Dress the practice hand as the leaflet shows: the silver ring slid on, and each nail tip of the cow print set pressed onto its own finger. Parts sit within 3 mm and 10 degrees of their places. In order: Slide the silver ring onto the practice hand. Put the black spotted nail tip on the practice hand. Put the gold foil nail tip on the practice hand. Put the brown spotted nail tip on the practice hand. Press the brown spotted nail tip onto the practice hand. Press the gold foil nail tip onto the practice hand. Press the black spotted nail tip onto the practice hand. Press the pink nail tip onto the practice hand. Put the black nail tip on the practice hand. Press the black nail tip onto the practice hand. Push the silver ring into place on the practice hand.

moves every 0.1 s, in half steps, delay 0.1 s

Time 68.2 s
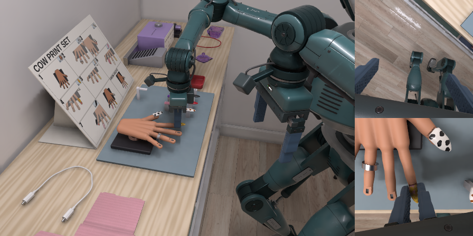C537 R502654445499600500501500600013e529584513 L545602367500600500481500598110e593571314

hold
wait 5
R498516502
R498514502
R498512502
R498512500
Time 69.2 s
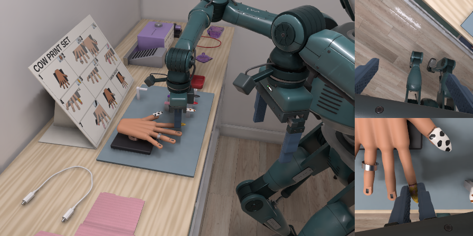C537 R501653445499600500501500600013e529584513 L545602367500600500481500598110e593571314

R498510500
R500508500
R500508500
R500506500
R500504500
R500502500
R500500500
R500498500
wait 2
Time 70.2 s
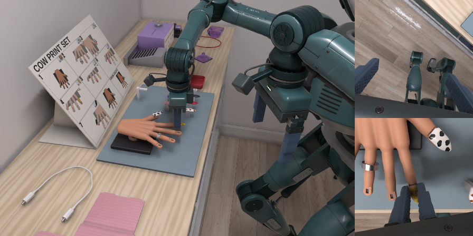C537 R501653445500600500501500600013e529584513 L544602367500600500481500598110e593571314

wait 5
R500498500500500500514
R500498500500500500513
hold
hold
R500498500
R500494500
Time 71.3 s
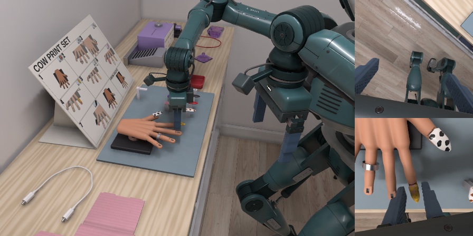C537 R501653445500600500501500600026e529583513 L544602367500600500481500598110e593571314

R500490500
R500486500
R500484500
R500484500
R500488500
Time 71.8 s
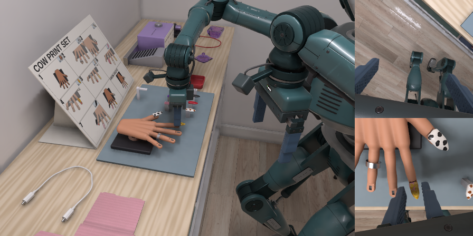C537 R501650445500600500501500600026e529582513 L544602367500600500481500598110e593571314

hold
hold
hold
R505498513500504500500
R509496527500506500500
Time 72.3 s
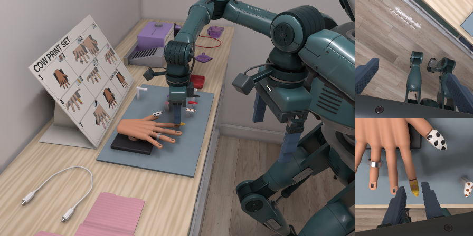C537 R502648445500600500502500600026e530582514 L544602366500600500481500598110e593571314

R513494538500508500500
R516496544500510500500
R517500548500512500500
R517502550500512500500
R520506551500512500500e525498546
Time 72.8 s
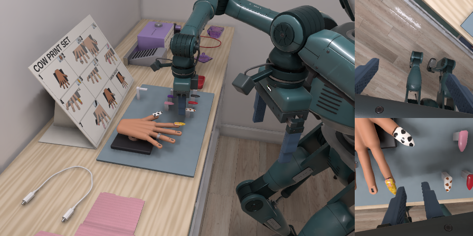C537 R506648457500600499512501599026e535582526 L544602367500600500481500598110e593571314

R520508551500512500500
R517512548502510500500
R514516542502510500500
R510522533500510498500
R509522525500508498500
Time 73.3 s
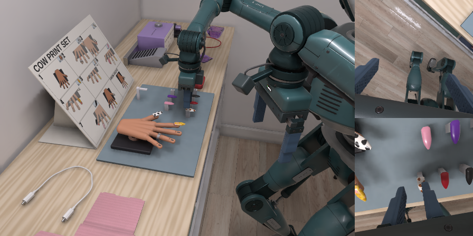C537 R510651469500600500522500598026e541583536 L545602367500600500481500598110e593571314

R505514513
hold
hold
hold
R500506500500500502497
R500514500
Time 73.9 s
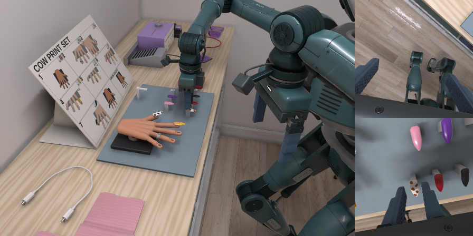C537 R511654471500600500523500597023e541584538 L544602367500600500481500598110e593571314

R500518500
R500520500
R500518500
R498516500
R498508500
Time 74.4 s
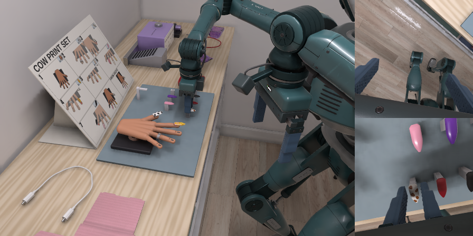C537 R511659471499600500523500597023e540586537 L544602367500600500481500598110e593571314

hold
hold
R500500500500500500495
hold
hold
R500500500500500500495
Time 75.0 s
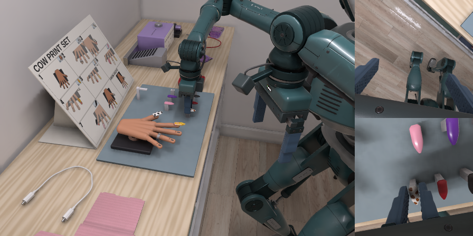C537 R511659471499600500523500597018e540587537 L544602367500600500481500598110e593571314

hold
R500500500500500500496
hold
R500500500500500500496
R500500500500500500505
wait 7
R500498500
R500494500
R500492500
R500490500
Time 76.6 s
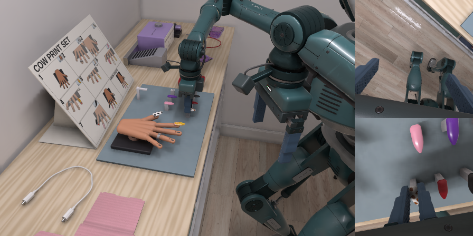C537 R511658471499600500523500597014e541586537 L544602367500600500481500598110e593571314

R500490502
R500488502
R500482498
R499476492
R497472484
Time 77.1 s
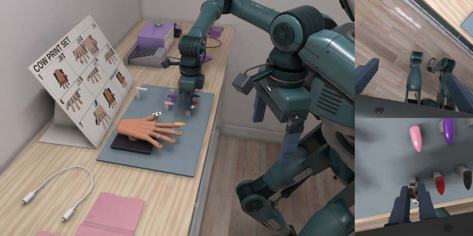C537 R510654471499600500523500597014e541585537 L544602367500600500481500598110e593571314

R495470474e490478478
R493474465
R490478457
R489482453
R488486449
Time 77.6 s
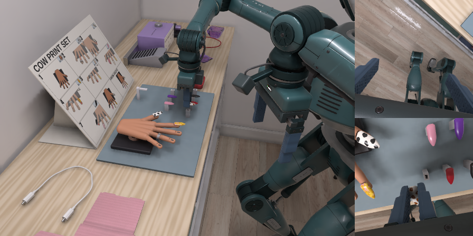C537 R509647462499600500523500597014e537580529 L544602367500600500481500598110e593570314

R488490447
R490494445
R490498445
R488500447
R487504452e485498452
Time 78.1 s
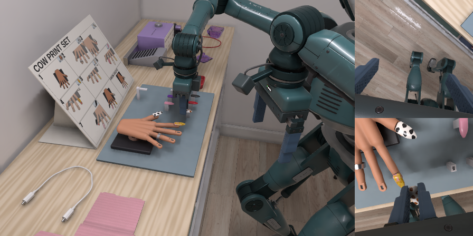C537 R505645447500600500523500597014e531579515 L544602367500600500481500598110e593570314

R489510453e488498456
R492516459
R493520465
R493522475
R497522484
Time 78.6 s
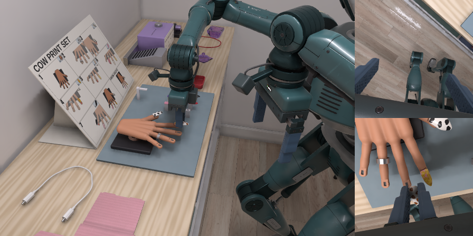C537 R503649436499600500523500597014e527581505 L544602367500600500481500598110e593570314

R499514494
hold
hold
R500500500
R500502500
R500502498
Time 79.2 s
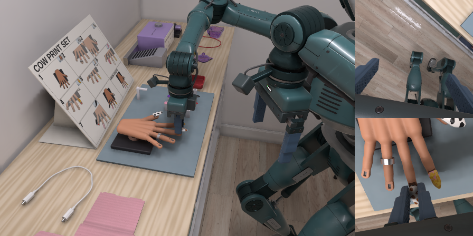C537 R503652435499600500523500597014e527582504 L544602367500600500481500598110e593570314

R500502498
R500502500
R500504500
R500506500
hold
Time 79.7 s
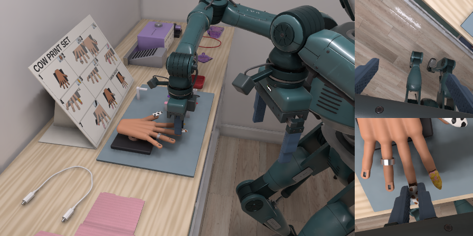C537 R502653435499600500523500597014e527582504 L544602367500600500481500598110e593570314

R500504500
R500504500
R500506500
R500506500
R500506500
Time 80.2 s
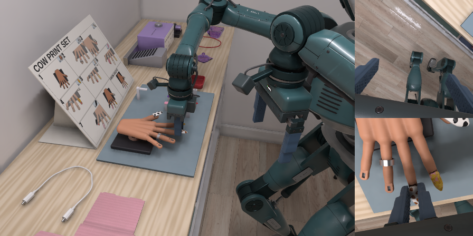C537 R502653435499600500523500597014e527583504 L544602367500600500481500598110e593570314

R500506500
R500500500
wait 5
R500502500
hold
R500504500
R500506500
R500508500
hold
R500510500
R500512500
hold
hold
hold
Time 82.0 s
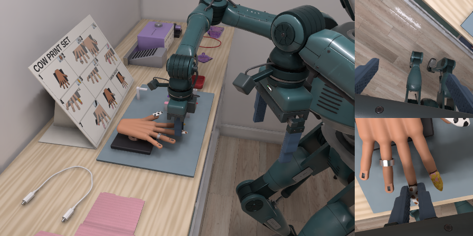C537 R502653435499600500523500597014e527583504 L545602367500600500481500598110e593570314

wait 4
R500508500
R500504500
R500502500
R500502500
hold
hold
R500502500500500500514
R500502500500500500505
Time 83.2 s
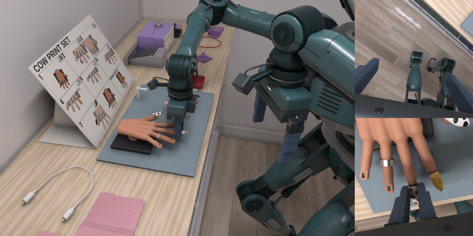C537 R502653435499600500523500597015e527583504 L545602367500600500481500598110e593570314

hold
hold
R500496500
R500494500
R500490500
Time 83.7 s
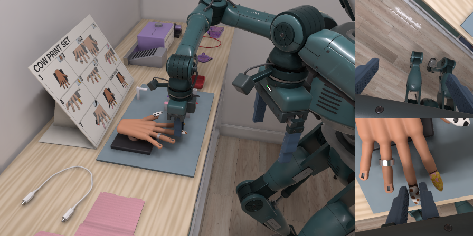C537 R502653435499600500523500597019e527583504 L544602367500600500481500598110e593570314

R502486500
R504486499
R502494500
hold
hold
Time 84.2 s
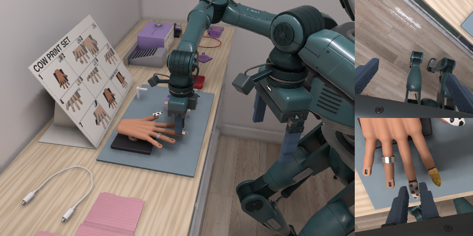C537 R503651435499600500523500597019e527582504 L544602367500600500481500598110e593570314

hold
R500500500500500500495
hold
hold
R500500500500500500496
hold
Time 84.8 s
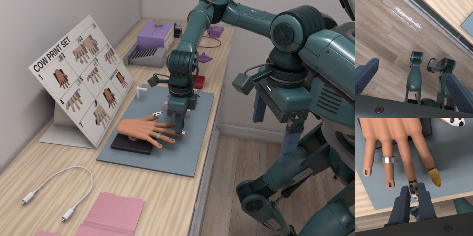C537 R503651435499600500523500597009e527582504 L544602367500600500481500598110e593570314

R500500500500500500497
hold
R500500500500500500497
hold
hold
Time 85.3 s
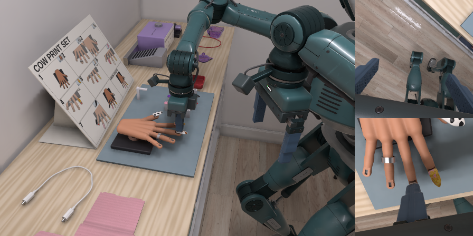C537 R503651435499600500523500597000e527582504 L544602367500600500481500598110e593570314

R500502500
hold
R500504500
R500504500
R500504500
R500504500
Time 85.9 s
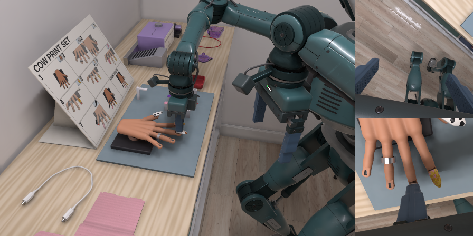C537 R503651435499600500523500597000e527582504 L545602367500600500481500598110e593570314

R500506500
R500508500
R500500500
hold
hold
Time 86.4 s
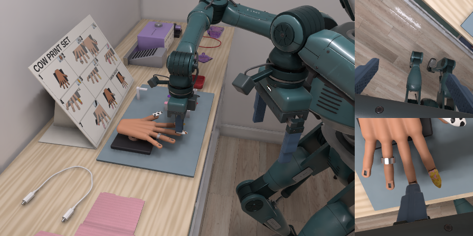C537 R503651435499600500523500597000e527582504 L544602367500600500481500598110e593570314

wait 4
R500502500
R500504500
R500506500
hold
R500508500
R500510500
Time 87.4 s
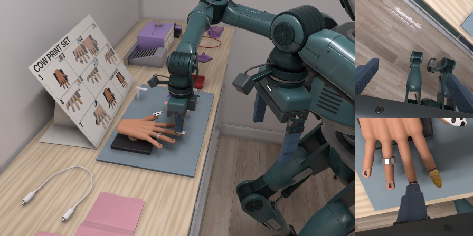C537 R503651435499600500523500597000e527582504 L545602367500600500481500598110e593570314

hold
hold
R502508500
hold
hold
